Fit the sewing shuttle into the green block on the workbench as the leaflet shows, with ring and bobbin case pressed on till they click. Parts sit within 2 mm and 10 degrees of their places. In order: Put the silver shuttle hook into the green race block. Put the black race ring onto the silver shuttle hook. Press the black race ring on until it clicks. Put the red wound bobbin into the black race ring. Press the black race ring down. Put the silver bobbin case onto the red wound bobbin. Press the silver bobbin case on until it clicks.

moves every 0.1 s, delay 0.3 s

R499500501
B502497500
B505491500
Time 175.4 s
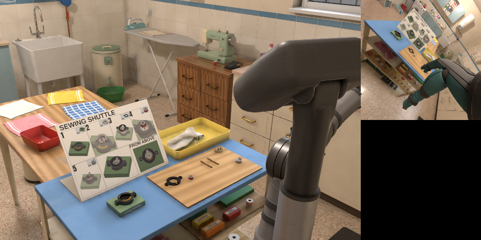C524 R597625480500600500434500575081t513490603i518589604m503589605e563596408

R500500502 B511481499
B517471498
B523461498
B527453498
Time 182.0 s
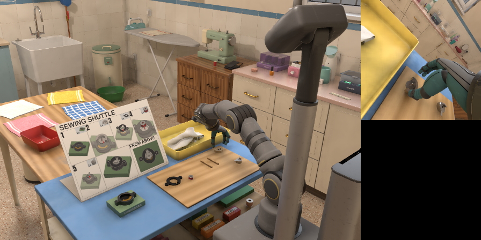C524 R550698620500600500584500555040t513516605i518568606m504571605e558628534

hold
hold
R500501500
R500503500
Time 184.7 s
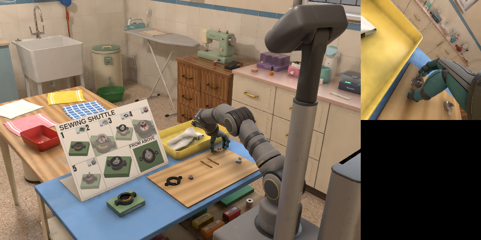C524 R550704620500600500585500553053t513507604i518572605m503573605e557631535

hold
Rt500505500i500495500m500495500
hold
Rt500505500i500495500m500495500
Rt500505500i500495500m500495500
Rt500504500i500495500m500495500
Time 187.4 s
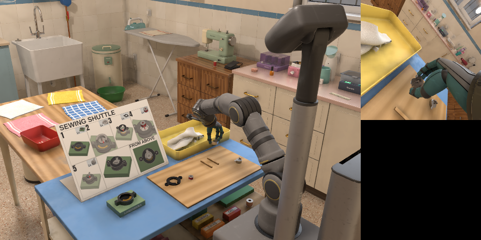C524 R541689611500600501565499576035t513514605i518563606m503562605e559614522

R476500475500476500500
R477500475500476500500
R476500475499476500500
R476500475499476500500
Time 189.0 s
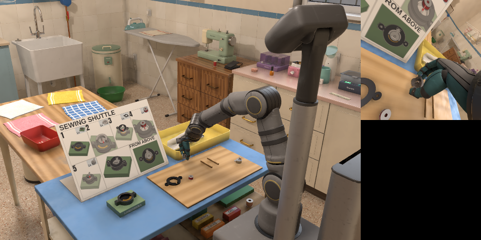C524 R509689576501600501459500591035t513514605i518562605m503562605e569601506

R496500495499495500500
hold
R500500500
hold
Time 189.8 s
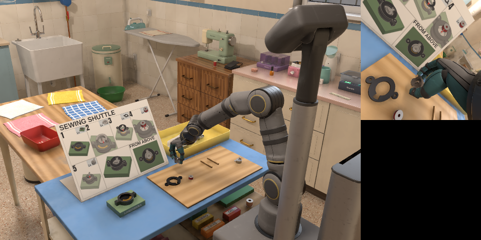C524 R502689569500600500440500580035t513514605i518562605m503562605e571601506

R476500476500476500500
R476499475500476500500
R476499475500476501500
R476499475500476501500e508510522
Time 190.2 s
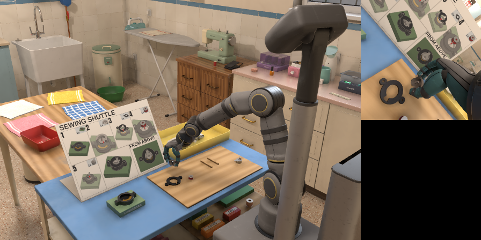C524 R495689562500600500423500563035t513514605i518562605m503562605e572602509

R476500476499476501500e506512525
R476500476499476500500e504514526
R476500476499476500500e501515525
R476500475500476500500e498517525
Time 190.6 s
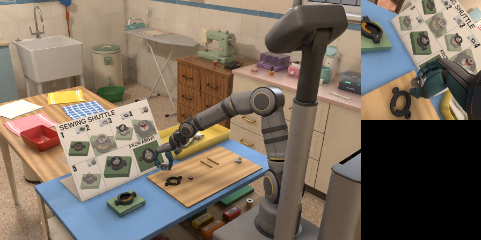C524 R487689553500600501408500539035t513514605i518562605m503562605e574604515

R476500475500476501500e496519524
R476500475500476501500
R476500476500476500500
R476500476500476500500
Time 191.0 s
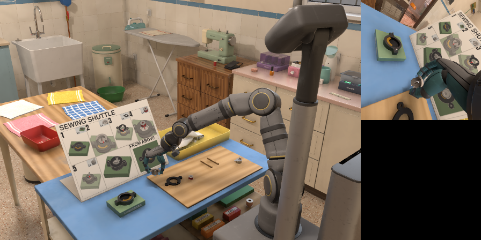C524 R479689545500600500401500512035t513514605i518562605m503562605e574610524

R477500476499476500500
R477500475499476500500
R476499475499476500500
R476500475500476500500
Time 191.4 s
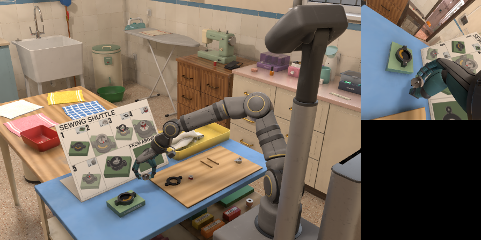C524 R471689536500600500401500484035t513514605i518562605m503562605e569617530

R477501477500477501500
R480503479500479501500
R483504482500483501500
R486505485500486500500
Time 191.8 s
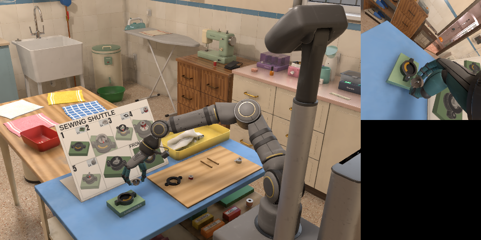C524 R463690528500600500410500457035t513514605i518562605m503562605e561626534

R490506489500490500500
R494508493500493500500
R497507496
hold
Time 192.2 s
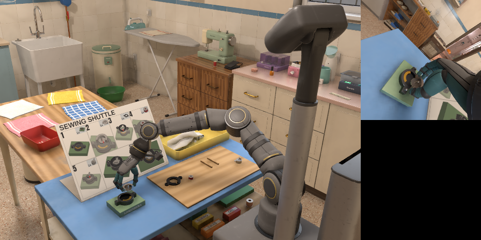C524 R458691522500600500419500441035t513514605i518562605m503562605e554632534

hold
hold
hold
hold
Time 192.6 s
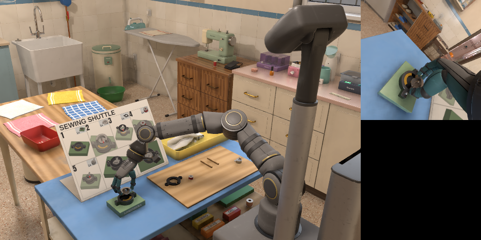C524 R457693521500600500421500438035t513514605i518562605m503562605e553634534

R501499501
hold
hold
R501499501500499500500
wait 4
R499499497500501500500t501513498i498492499m501496499
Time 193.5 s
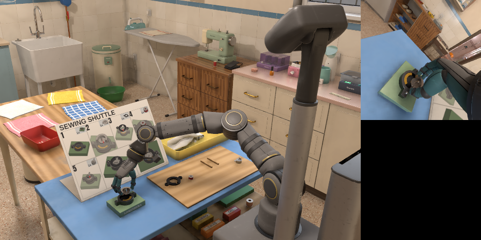C524 R457693521500600500422500438035t513514605i518562605m503562605e553634534

R498499494501502500500
R498499493
R499499494501501501500
hold
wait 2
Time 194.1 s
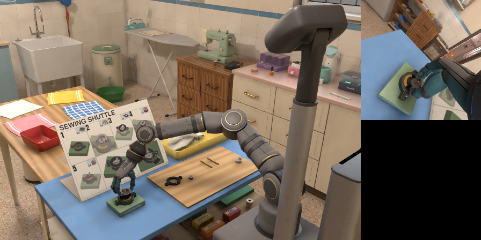C524 R456693520500600501421501439035t513514605i517562606m504562605e552633533

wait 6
R500501501
R500503501499499499500
R500505501498498499500
R500506500
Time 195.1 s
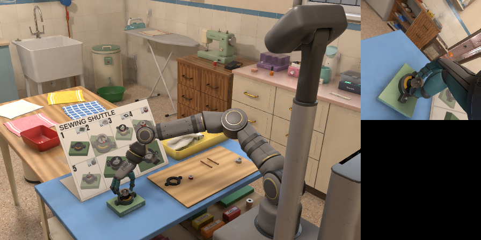C524 R456693519499600501421500439035t513514605i517562606m504562605e553632533

R500507500
R501507500
R501507501
R501507501
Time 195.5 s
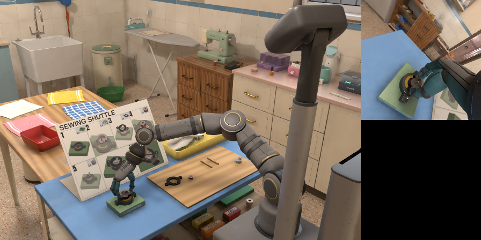C524 R456695519500600499422500438035t513514605i517562606m504562605e552634534

R501506501
R500499500
hold
hold
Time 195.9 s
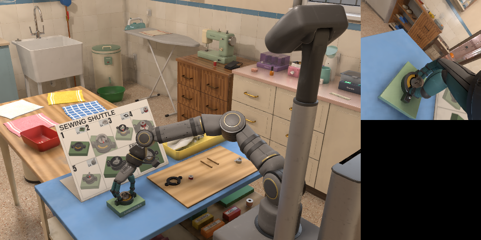C524 R456697519500600499422499438035t513514605i517562606m504561605e551635534

hold
R500500501
hold
hold
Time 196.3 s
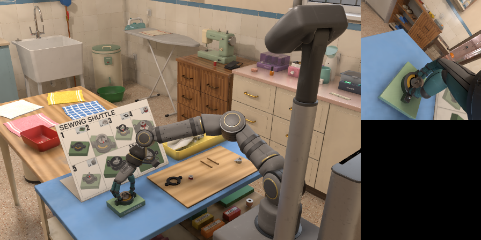C524 R456697519500600499422500438035t513514605i517562606m504561605e551635534

R501500500
R502500499t499510499i500493499m500497500
R502500498t500504500i500497500m500499500
Rt500499500i500501500m500501500
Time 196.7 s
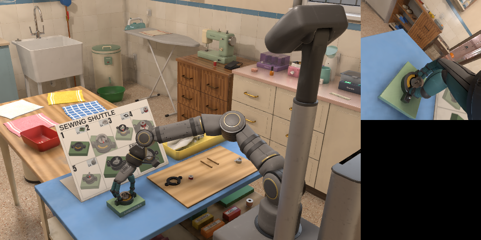C524 R456697519500600499422500438035t513514605i517562606m504561605e551635534

Rt501499500
Rt501498500i500502500m500502500
Rt500498500i500503500m500503500
Rt500497500i500504500m500503500
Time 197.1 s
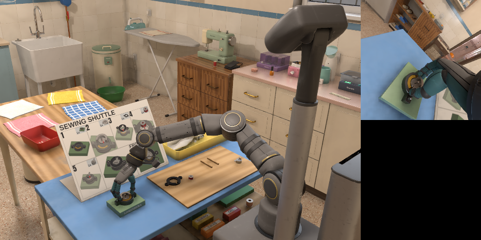C524 R456697518500600499422500438038t513512605i517563606m504563605e552635534

Ri500504500
hold
R501495501t501497500i499504500
R501490501
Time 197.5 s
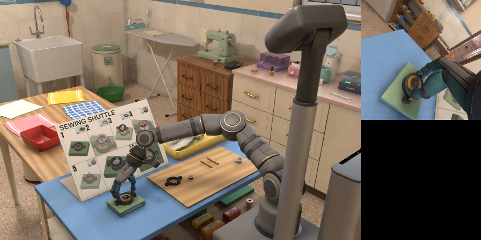C524 R456697518500600499422500438042t513511605i517565606m504566605e552635534

R500485501
R500484500t500499500i500502500m500501500
R500486500t499502500i501499500
R500489500t499503500
Ri501498500
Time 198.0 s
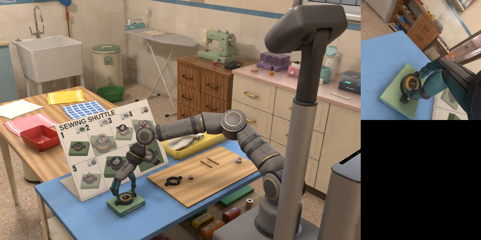C524 R456693518500600499422500438046t514508605i516569606m504566605e552633533

hold
Ri501499500
hold
hold
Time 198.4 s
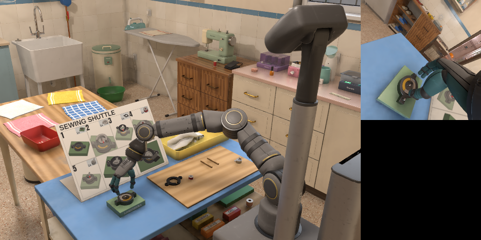C524 R456690518500600499422500438043t513511605i518567606m504567605e552632533

Ri500501500
Rt500496501i499506501m500493498
Rt500488500i497514500m500481485
Rt500482499i496519499m501473470
Rt500482498i496516498m502478466
Rm501488475
hold
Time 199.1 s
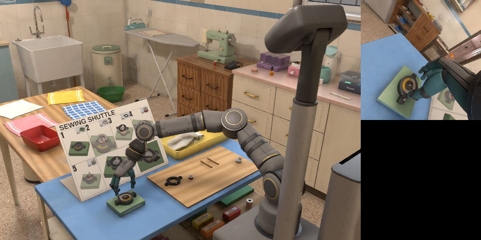C524 R456691518500600499422500438050t513501605i515580606m504548591e552632533

Rm500498494
Rm500500495
hold
hold
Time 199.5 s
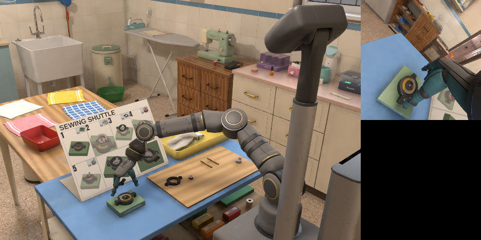C524 R456691518500600499422500438059t513490603i513587604m505536566e552632533

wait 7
R506498506500497500500t500507502i500497501
R513496512500494500500t500511499i500492499
R523497523500489500500t500514494i500488493
R531498531500485500500t500512489i500489489
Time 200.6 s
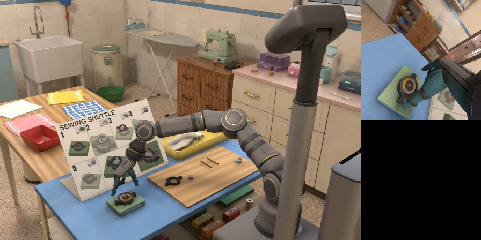C524 R456691518500600499422500438060t513489603i513587604m505536562e553632533

R538500538500481500500t500510487i500490487
R543501542500479500500t500511491i500491492
R545502545500478500500t501511495i501490496
R546502546500478500500t501510498i501490499
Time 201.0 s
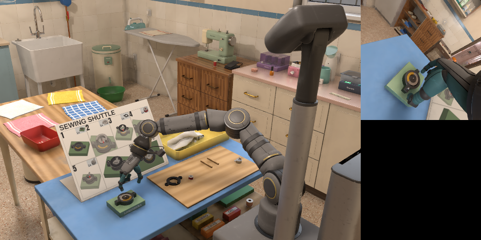C524 R464690526500600500430500428036t513506597i513573597m505536562e558634537

R546502546500477499500t501504500i501495500
R546503546501477499500i500495500
R545504545501477499500i500497500e505516507
R544506543500479499500t500501500
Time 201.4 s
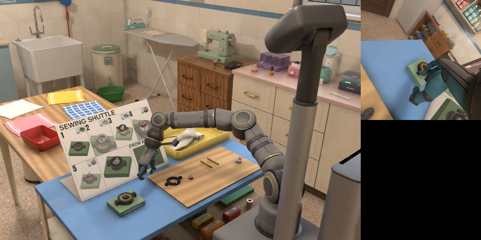C524 R478690541499600500451499413019t514517590i514561591m505536562e564638542

R538512537500481499500t500503500
R531519531500485499500t500501499i501498499
R521525521501489499500t500507497i501492497m500500498
R513526512t500501500i500499500m501500500
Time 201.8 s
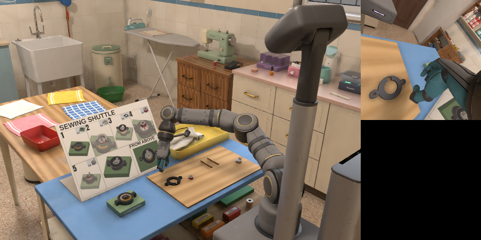C524 R493692556499600500475500403016t514518591i514557591m505536562e565643544

R506521505t501506499i501495499m500500499
R502515502500499500500t500499501i499504501m500500501
R501508501i499503501
Rt500498501i499504501
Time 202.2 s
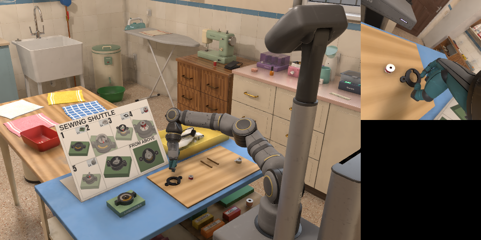C524 R500700563500600500487500401010t514522590i515554590m505536561e565648545

hold
hold
hold
hold
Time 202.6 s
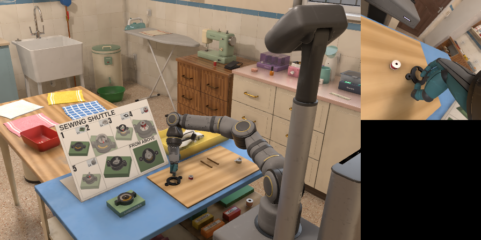C524 R501703563500600500487500401012t514522591i514557591m505536562e565649545

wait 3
R498503497
R496506495
R495511494500501499500
R497513496
R499513498
R500510499
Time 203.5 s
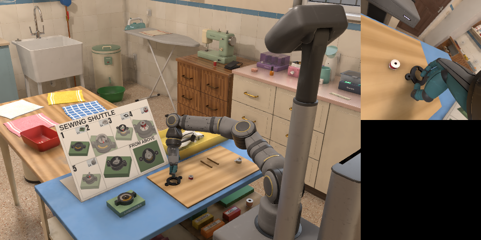C524 R499705562500600500487500401012t514522591i514557591m505536562e564649545

hold
R500502500
hold
Rt500505500i500496501
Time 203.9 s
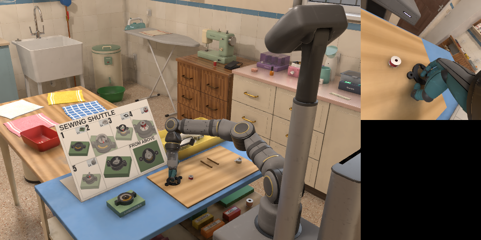C524 R499708561501600500486500401012t514522591i514557591m505536562e564651545

hold
Ri500495501
Ri500495500
Ri501495500
Rt500502500i501495500
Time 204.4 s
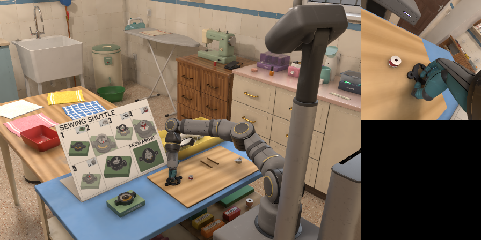C524 R499708561500600500486500401006t514526591i515553592m505536562e564651545

Rt500497500i501495500
Rt500501498i500497498
Rt501509494i501491494m500500498
Rt502518490i503487490m500500497
Rt502516492i503487491
